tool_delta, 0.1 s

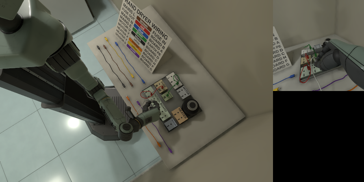R 7 1042 227, 3 71 70, 100 -2 -2, 0, tips 20 46 148, 22 70 150, 8 54 75, -14 52 67. Base. Camera 2045, -8 96 28, 100 8 0

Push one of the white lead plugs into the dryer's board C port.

R500509540503499499500t506531486i506468485m500500500r500500500 B500500500
